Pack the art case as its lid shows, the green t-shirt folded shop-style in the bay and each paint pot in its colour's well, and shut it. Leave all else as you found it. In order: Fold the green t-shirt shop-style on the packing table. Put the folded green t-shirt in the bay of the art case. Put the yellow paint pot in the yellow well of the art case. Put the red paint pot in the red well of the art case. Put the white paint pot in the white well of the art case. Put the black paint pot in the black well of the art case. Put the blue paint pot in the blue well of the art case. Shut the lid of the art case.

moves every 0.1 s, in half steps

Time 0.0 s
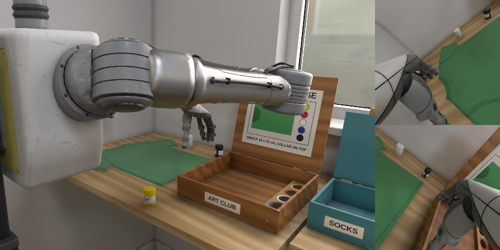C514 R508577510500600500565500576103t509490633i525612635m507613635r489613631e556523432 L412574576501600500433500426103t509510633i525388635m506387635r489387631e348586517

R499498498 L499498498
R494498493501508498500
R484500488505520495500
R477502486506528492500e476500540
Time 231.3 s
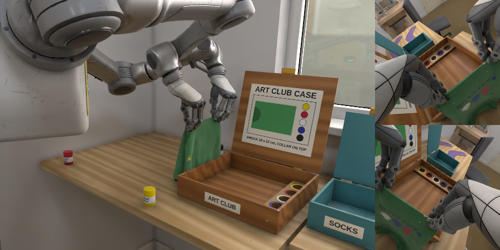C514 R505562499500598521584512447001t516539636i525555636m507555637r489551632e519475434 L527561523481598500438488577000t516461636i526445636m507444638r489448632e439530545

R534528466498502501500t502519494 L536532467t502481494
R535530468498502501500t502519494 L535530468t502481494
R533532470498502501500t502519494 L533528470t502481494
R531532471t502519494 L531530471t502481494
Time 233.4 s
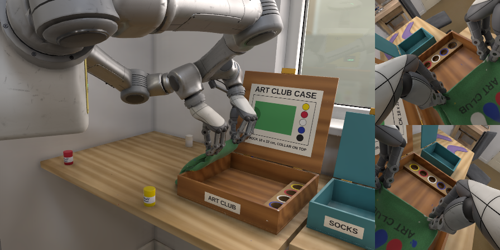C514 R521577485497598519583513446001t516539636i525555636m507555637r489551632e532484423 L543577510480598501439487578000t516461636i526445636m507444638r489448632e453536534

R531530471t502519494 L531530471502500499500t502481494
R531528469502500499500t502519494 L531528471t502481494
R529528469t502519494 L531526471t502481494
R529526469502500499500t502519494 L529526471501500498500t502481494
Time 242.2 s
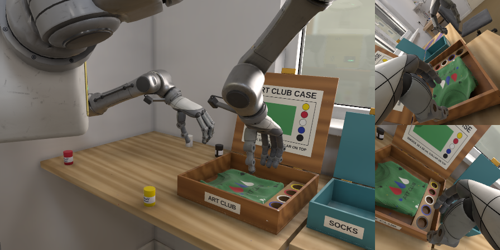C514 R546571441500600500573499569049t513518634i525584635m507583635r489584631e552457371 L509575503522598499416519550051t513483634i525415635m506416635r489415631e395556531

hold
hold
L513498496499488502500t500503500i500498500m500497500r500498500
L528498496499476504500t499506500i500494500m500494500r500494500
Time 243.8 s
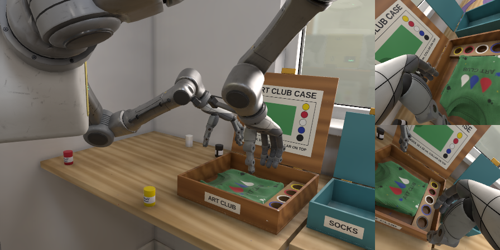C514 R546571441500600500573500568049t513518634i525584635m507583635r489584631e552457371 L534578505504600503402505483098t509506634i525391635m506392635r489391631e427569514

L528506503499472504500
L528506505499474502500
L533508505497474503500
L535510505497472503500
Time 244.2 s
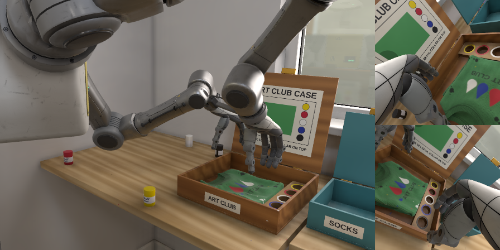C514 R546571441500600500573499568049t513518634i525584635m507583635r489584631e552457371 L541580507501600501407501463099t509506634i525391635m506392635r489391631e436570509

L535512505499472502500
L533514505499472502500
L529516507497472503500
L525518508497472503500
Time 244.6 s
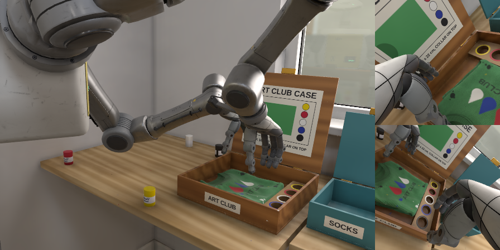C514 R546571441500600500573500568049t513518634i525584635m507583635r489584631e552457371 L548584509498600498417497444099t509506634i525391635m506392635r489391631e445569503

L520522505499472502500
L513526503498472501500
L504540501496472501500
L498550501497474503500
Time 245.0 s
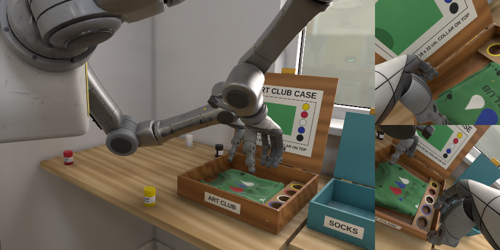C514 R546571441500600500573499568049t513518634i525584635m507583635r489584631e552457371 L551592510497600495431494428099t509506634i525391635m506392635r489391631e450570497

L498534501499484502500
L498510499
L498500499
hold
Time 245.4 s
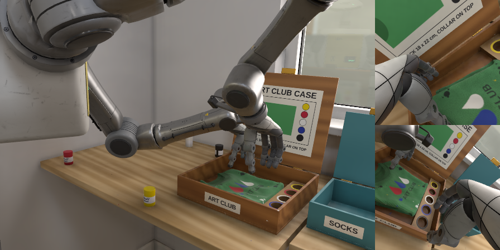C514 R546571441500600500573499568049t513518634i525584635m507583635r489584631e552457371 L551595510496600494435493425099t509506634i525391635m506392635r489391631e450571495

hold
hold
L500498500
L501498502
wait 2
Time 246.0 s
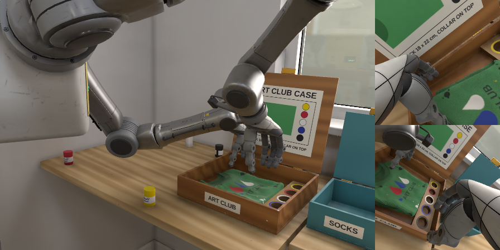C514 R546571441500600500573500568049t513518634i525584635m507583635r489584631e552457371 L551595511496600494435493425099t509506634i525391635m506392635r489391631e450571495

hold
L497510497502500499500
L499524496
L499528496
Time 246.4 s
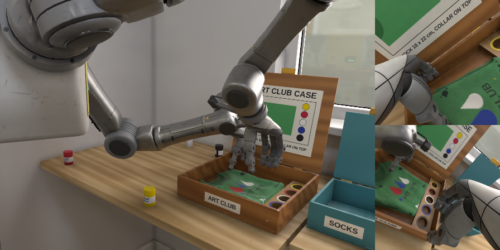C514 R546571441500600500573500568049t513518634i525584635m507583635r489584631e552457371 L551599510496600495435494425099t509506634i525391635m506392635r489391631e450571494

L497528497501500498500
L497528497e492502500
L497528497e493498510
L498528499e494498510
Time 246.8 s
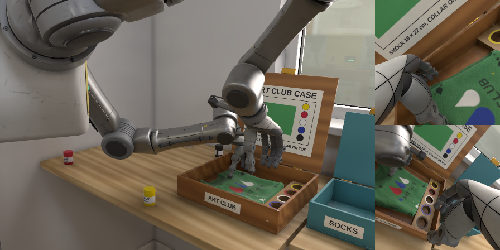C514 R546571441500600500573499568049t513518634i525584635m507583635r489584631e552457371 L551605510497600496435495425099t509506634i525391635m506392635r489391631e447572495

L498528501e497500503
L499516498
hold
hold
hold
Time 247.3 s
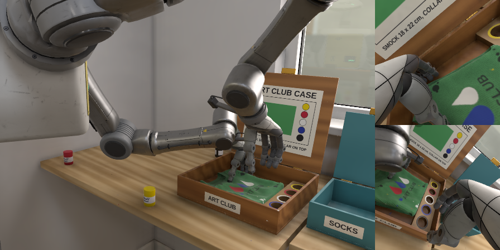C514 R546571441500600500573500568049t513518634i525584635m507583635r489584631e552457371 L551608510497600496435495425099t509506634i525391635m506392635r489391631e446572495

L496498499t501497500i500503500m500503500r500504500
L493496496t501493500i500507500m500507500r500507500
L492496494t502491500i500510500m500510500r500510500
L492496494t502490500i500510500m500511500r500510500
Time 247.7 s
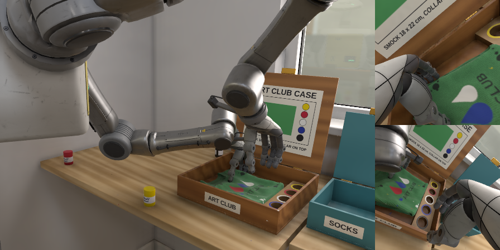C514 R546571441500600500573500568049t513518634i525584635m507583635r489584631e552457371 L550608509497600496435495425082t511499634i525400636m506400635r489399631e446573495

L495498495t500499500i499500500m500501500r500505500
L494498493t500494500i500503500m500501500r500505500
L494498493t500489500i500506500m500503500r500505500
L494496493t501487500i500508500
